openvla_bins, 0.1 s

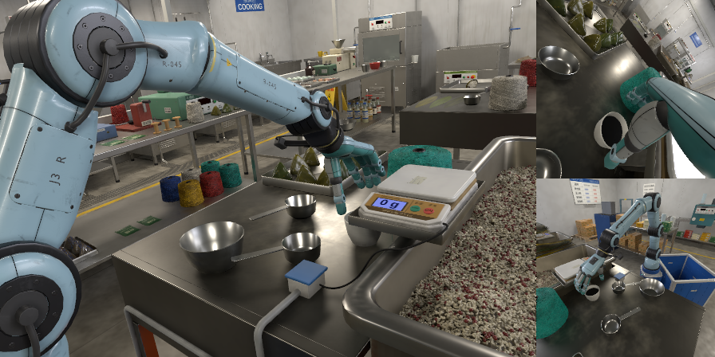R 196 37 912, 31 91 27, 54 -40 74, 114, tips 18 -13 147, 25 124 148, 5 125 149, -15 125 145, -33 123 122. Camera 474, -12 -94 -33

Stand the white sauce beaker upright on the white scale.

132 139 131 128 128 128 255 128 128 128 128 128 128 128 128 128 128 128 128 128 128 128
